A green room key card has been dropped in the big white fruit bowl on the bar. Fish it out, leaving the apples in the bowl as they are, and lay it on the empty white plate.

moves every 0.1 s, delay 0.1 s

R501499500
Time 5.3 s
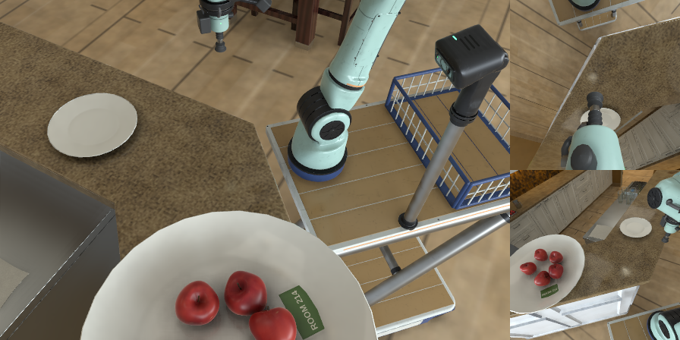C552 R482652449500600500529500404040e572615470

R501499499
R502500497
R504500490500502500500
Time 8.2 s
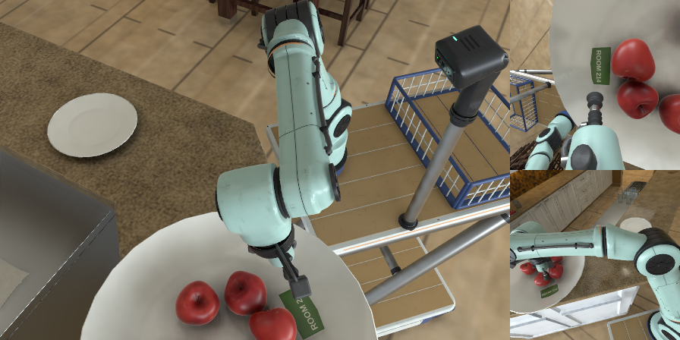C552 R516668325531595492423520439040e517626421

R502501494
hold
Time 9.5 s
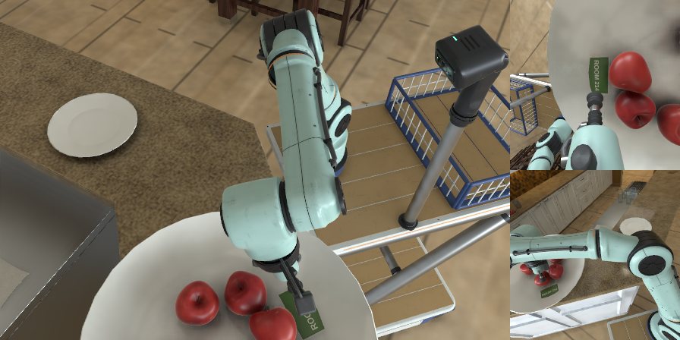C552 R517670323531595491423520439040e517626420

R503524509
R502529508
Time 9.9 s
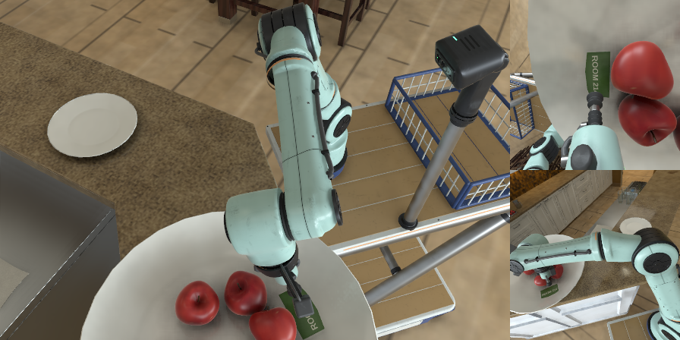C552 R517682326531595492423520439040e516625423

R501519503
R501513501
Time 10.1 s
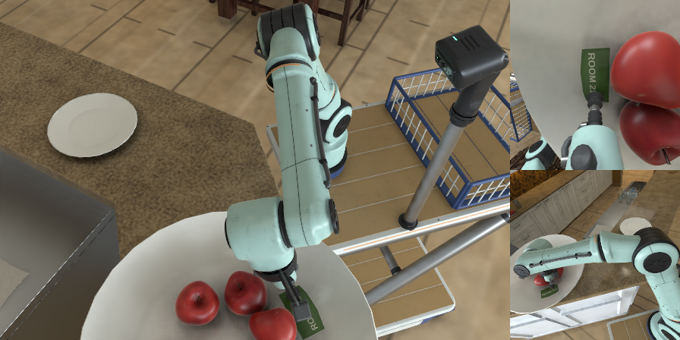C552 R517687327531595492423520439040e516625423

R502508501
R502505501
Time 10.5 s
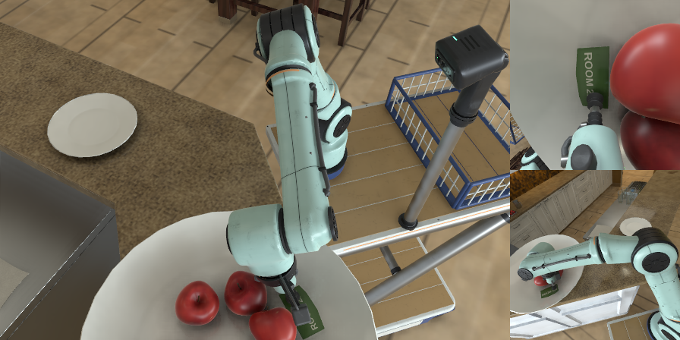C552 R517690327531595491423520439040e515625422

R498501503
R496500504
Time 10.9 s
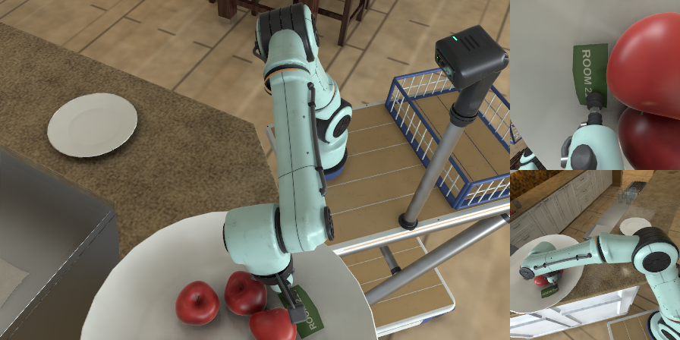C552 R515690328530595492423519439040e515625423

R493501507503500511500
R493501507503500513500
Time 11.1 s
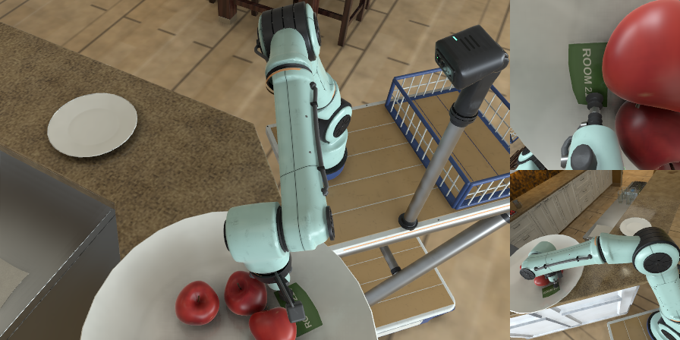C552 R513690330520598495421513440040e517624423

R494501506504500514460
R495500505504500513500
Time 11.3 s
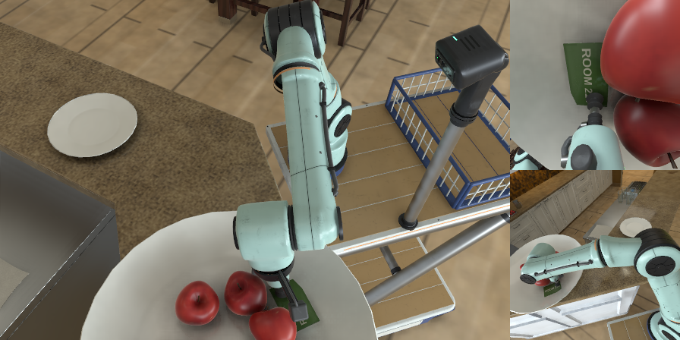C552 R512691330512599497420508440040e520624424

R497500504503500511500
R499500503502500508500
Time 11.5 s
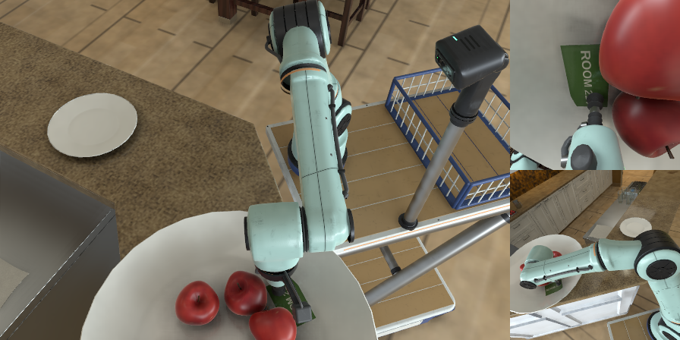C552 R511691331503600499420502440000e521623423

R500500501501500504500
R500500501
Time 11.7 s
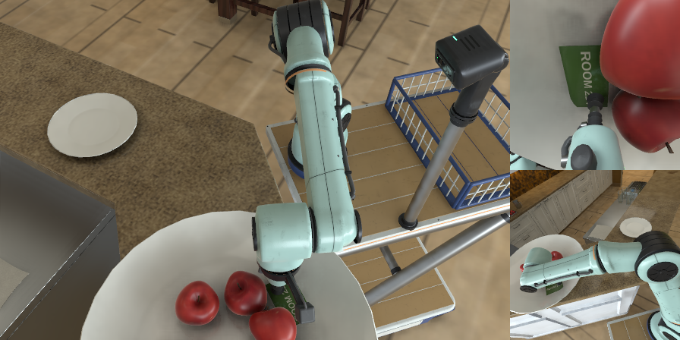C552 R511691331501600500420501440000e522623423

R501500501500500501500
hold
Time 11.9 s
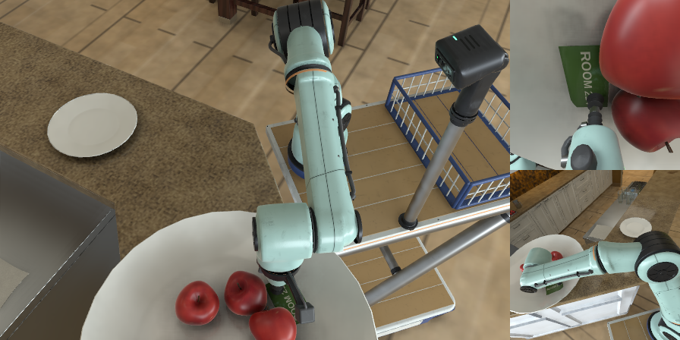C552 R511691331500600500420500440000e522623423

hold
R501498500500496500500
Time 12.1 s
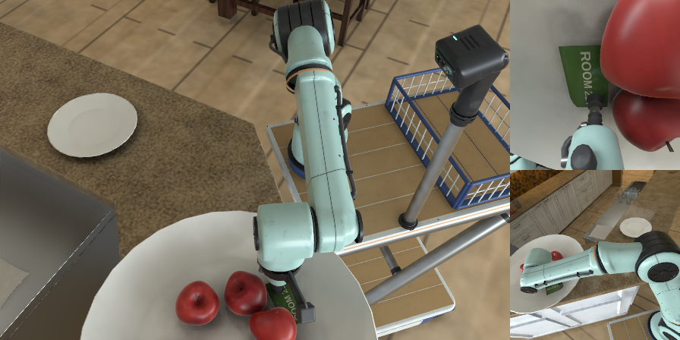C552 R511691331500600500420500440000e522623423

R501495500500492500500
R502491501500488500500
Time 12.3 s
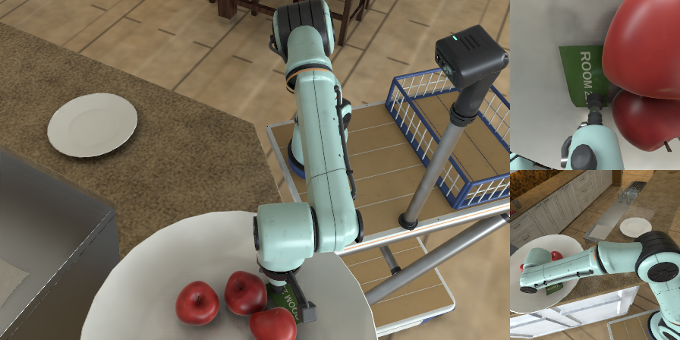C552 R511690331500600500424500435000e522623423

R503487502500486500500
R504480503500491500500
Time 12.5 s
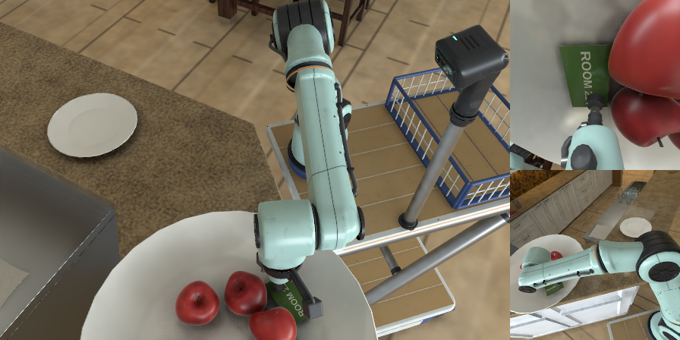C552 R511687332500600500431500427000e522623424

R504473504500497500500
R504468503
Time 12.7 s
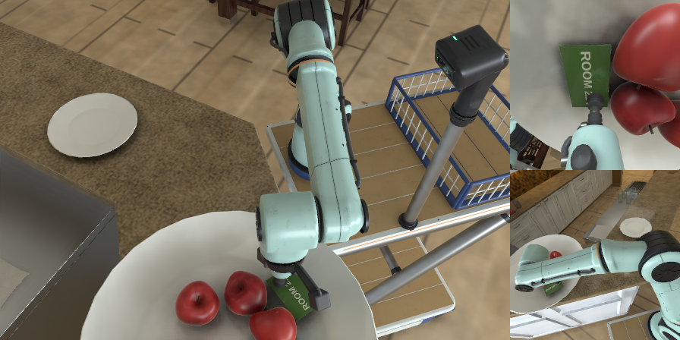C552 R512682332500600500433500426000e523622426

R503465502
R502470501e499500501
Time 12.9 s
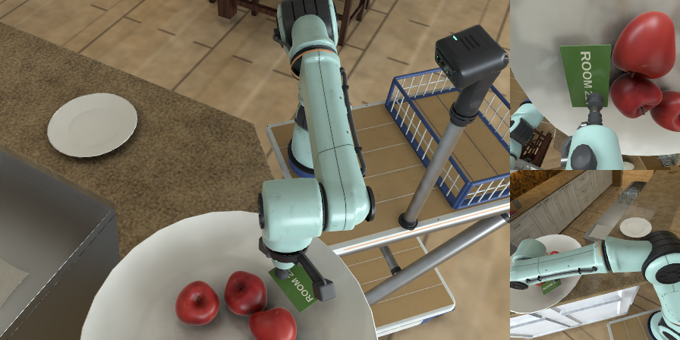C552 R513674333500600500433500426000e524621426

R501477500
R500485500
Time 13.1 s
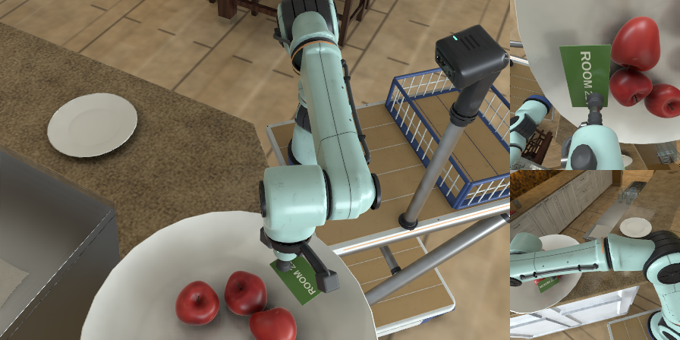C552 R512669333500600500433500426000e524621426

R501492500
R501497500
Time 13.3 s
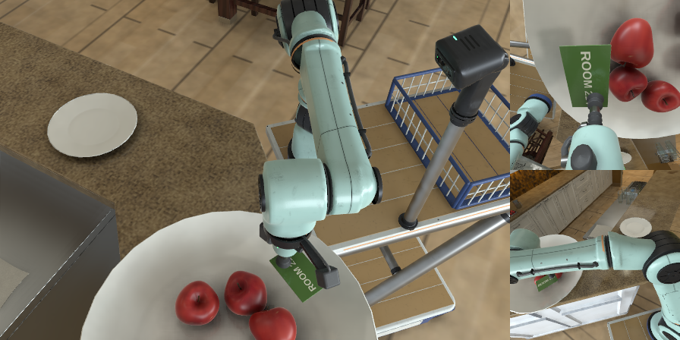C552 R512667333500600500433500426000e524621426

hold
hold
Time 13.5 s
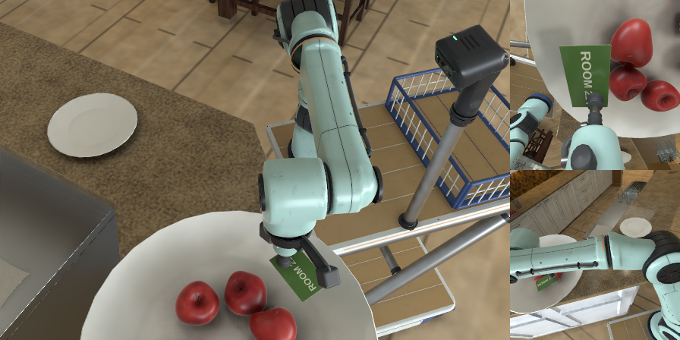C552 R513667333500600500433500426000e524621426

R501499501
hold
R500499501
R499499503
R494499508
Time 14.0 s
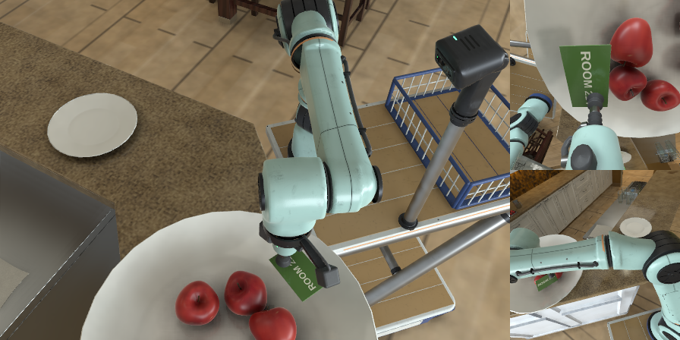C552 R512667333500600500433500426000e524621427

R486499515
R476499524
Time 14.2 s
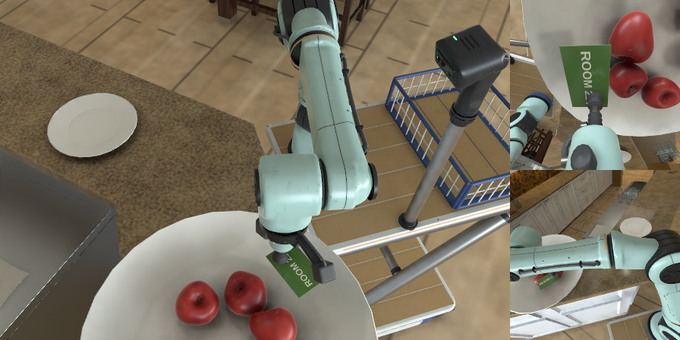C552 R509667336500600500433500426000e524620429

R469499532
R465500536
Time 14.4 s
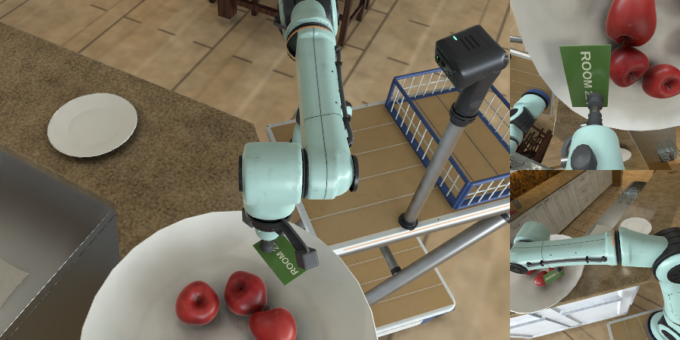C552 R502667343500600500433500426000e525618435

R464500538
R463501538
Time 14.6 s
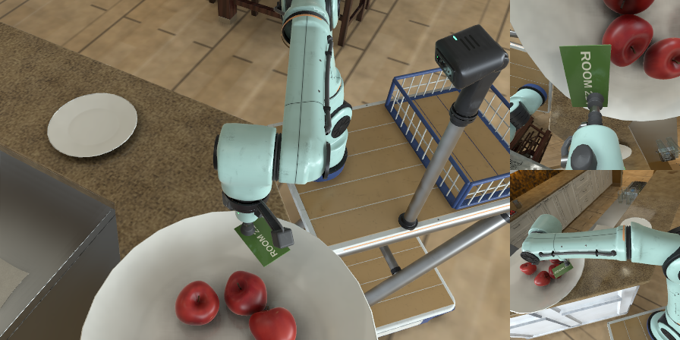C552 R494667351500600500433500426000e526617440

R463501538
R463501538
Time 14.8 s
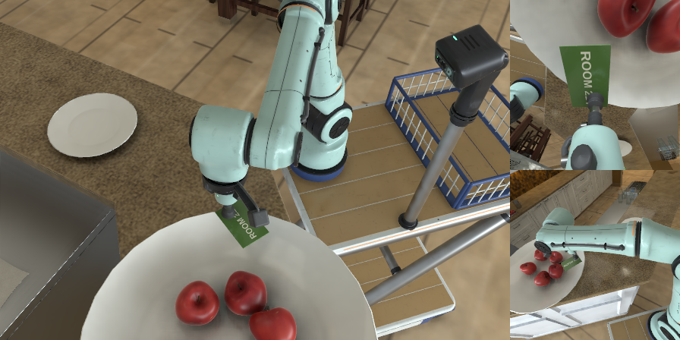C552 R485667360500600500433500426000e527615444

R463502538
R463503539
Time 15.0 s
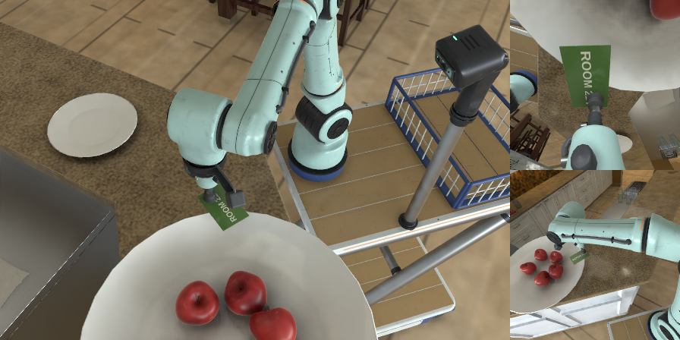C552 R477668368500600500433500426000e528615447

R464503538
R464504538
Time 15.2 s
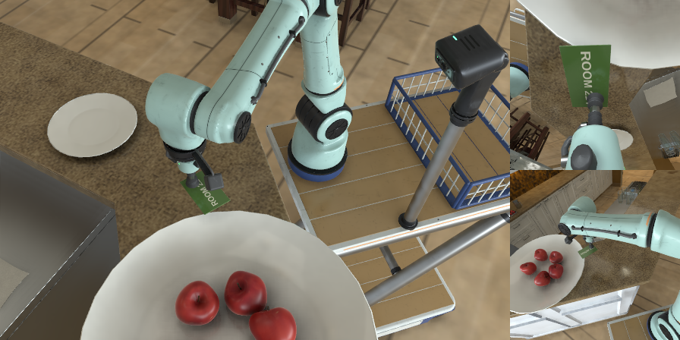C552 R468669376500600500433500426000e528614449

R463505538
R463505538
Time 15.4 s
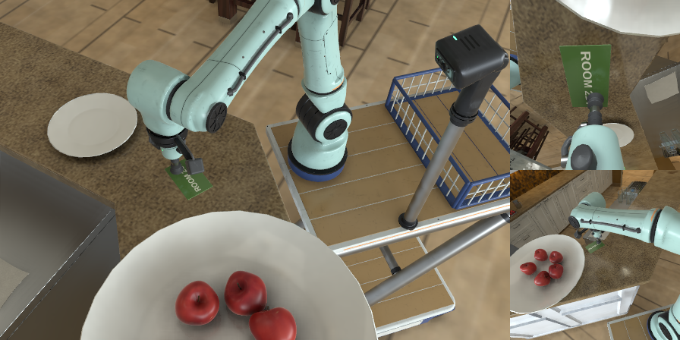C552 R460670385500600500433500426000e527614450

R464505538
R464506538
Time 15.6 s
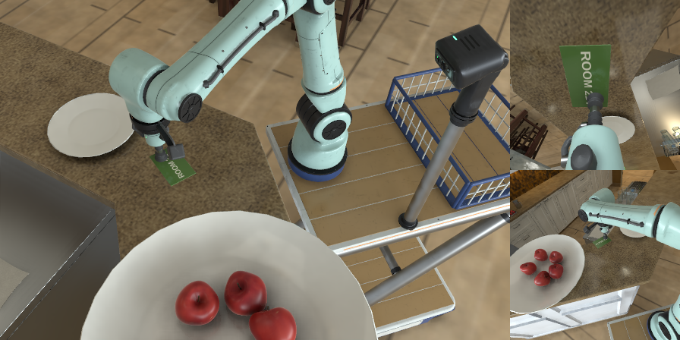C552 R451671393501600500433500426000e525615451

R464506538
R464507537
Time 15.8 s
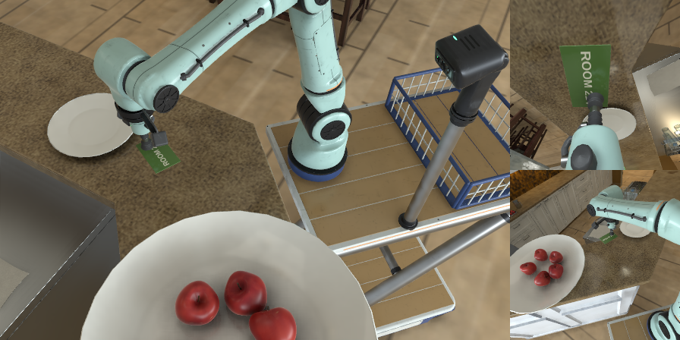C552 R441673404500600500433500426000e522615452

R464508537e480505507
R463509538
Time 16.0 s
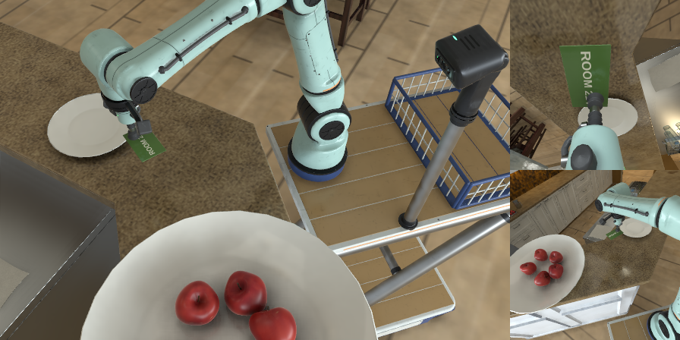C552 R435675410501600500433500426000e517616454

R463509537
R464511536
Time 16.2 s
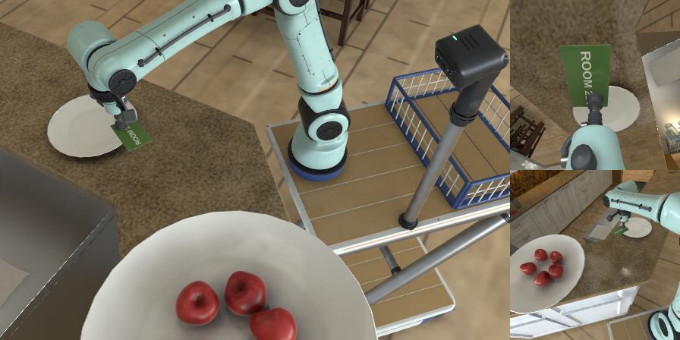C552 R424678420501600500433500426000e512618455

R464512537
R464514536
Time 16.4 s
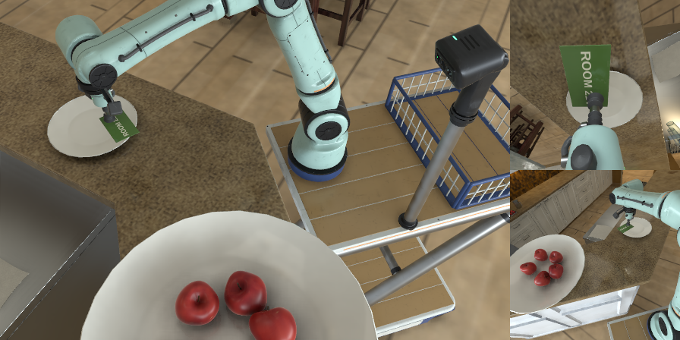C552 R416681428501600500433500426000e506620456

R465516534
R467517530
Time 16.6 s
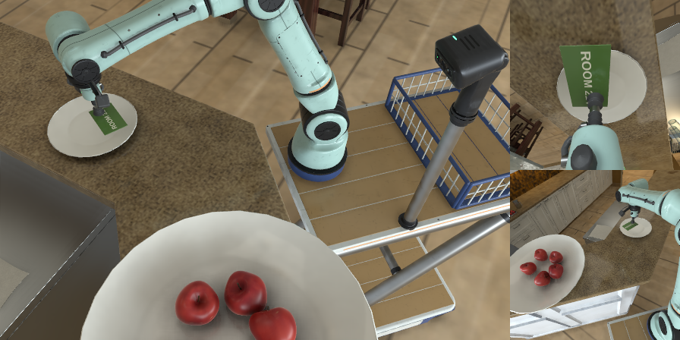C552 R409684434501600500433500426000e500623458

R471518525
R478517519
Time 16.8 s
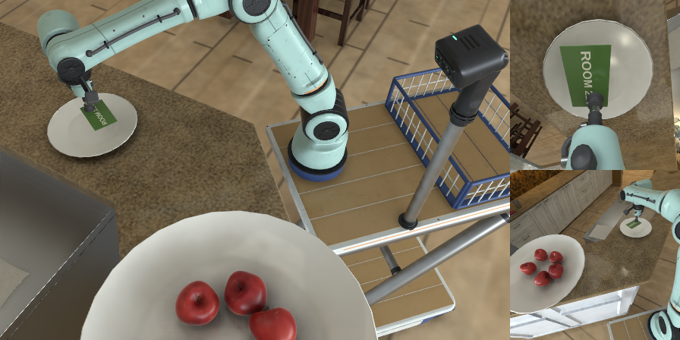C552 R402688440501600500433500426000e494626459

R485515512
R491511507
